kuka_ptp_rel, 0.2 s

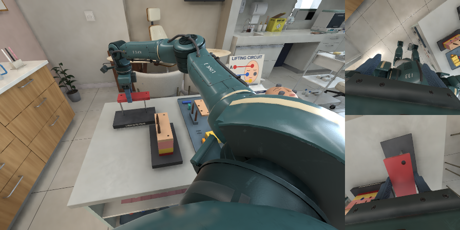R joints 103 41 -114 54 -73 83 -38, 590 -383 1025, 0 0 -100, 74 -67 0, 55. L joints 151 34 -90 95 -32 115 -105, 257 131 1387, 0 0 -100, 0 -100 0, 110. Torso joints 441. Base. Head -52 40. Camera 82 -67 1379, 47 -60 -64, -79 -62 0

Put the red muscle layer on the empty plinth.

R: PTP_REL {A1 -0.53, A2 -1.22, A3 0.23, A4 -1.42, A5 0.18, A6 0.01, A7 -0.14}
R: GRIP(41.8)
